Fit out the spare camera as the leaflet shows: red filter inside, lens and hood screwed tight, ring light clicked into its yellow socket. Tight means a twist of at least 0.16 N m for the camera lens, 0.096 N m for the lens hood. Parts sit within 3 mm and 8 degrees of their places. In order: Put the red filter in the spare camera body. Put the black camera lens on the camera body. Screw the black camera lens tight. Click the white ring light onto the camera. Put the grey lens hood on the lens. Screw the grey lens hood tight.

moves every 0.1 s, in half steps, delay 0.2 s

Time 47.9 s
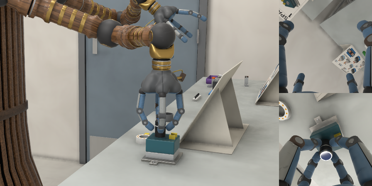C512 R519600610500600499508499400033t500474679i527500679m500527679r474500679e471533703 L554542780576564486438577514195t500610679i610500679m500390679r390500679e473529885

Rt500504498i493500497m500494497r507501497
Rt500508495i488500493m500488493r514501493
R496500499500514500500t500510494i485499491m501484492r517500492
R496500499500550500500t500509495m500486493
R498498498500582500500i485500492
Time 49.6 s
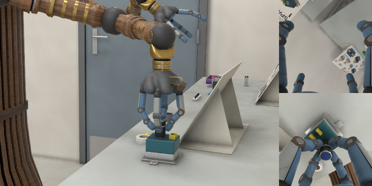C512 R519600610500600500405500531028t500476678i525499678m501524678r477500678e475521705 L554542780576564486438577514195t500610679i610500679m500390679r390500679e473529885

R494498499500592502500
R494498499500592502500m498482491r520500490
R494498499500590500500
R494498499500590500500
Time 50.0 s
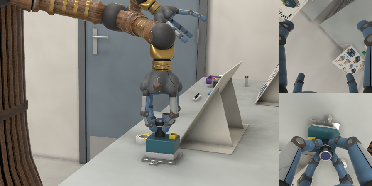C512 R519600610500600500449500586028t500476678i524499678m500524678r477500679e476517705 L554542780576564486438577514195t500610679i610500679m500390679r390500679e473529885

R494498499500590502500
R494498499500590502500
R494498499500592500500
R494498501500592500500
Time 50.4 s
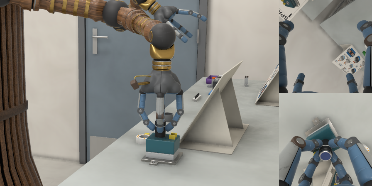C512 R519600610500600500516500599028t500476678i524500678m499524678r477499679e477514704 L554542780576564486438577514195t500610679i610500679m500390679r390500679e473529885

R496498501502590502500
R496498501502590502500
R496498501500590500500
R496498501500590500500e501502494
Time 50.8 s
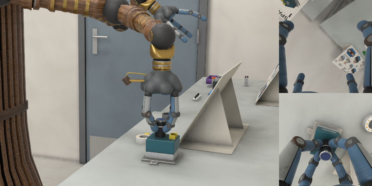C512 R519600610500600500577500564028t500477678i524500678m499524678r477500679e477511704 L554542780576564486438577515195t500610679i610500679m500390679r390500679e473529885

R496498501502590500500
R496498501502590500500
R496498499502592500500
R496498501502592500500e502484491
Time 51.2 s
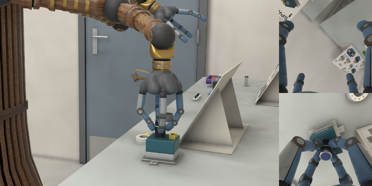C512 R519600610500600500600500499028t500477678i524500678m499524678r477500679e477510704 L554542780576564486438577515195t500610679i610500679m500390679r390500679e473529885

R496498501502590500500
R498498500502588500500t500511494i482500490m499482490r518499490
R498498500500562500500t500505497i492500496m500492496r508500496
R496498499500526500500t500499500i500501500m500501500r500500501
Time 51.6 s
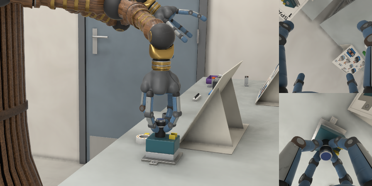C512 R519600610500600500575500434028t500477678i524500678m500524679r477500679e478506704 L554542780576564486438577515195t500610679i610500679m500390679r390500679e473529885

Ri501500500r499500500
Rt500498500i501500500m499501500r498500500
Ri501500499m499502499r498500499
Rt500496500i503500500m499503500r496500500
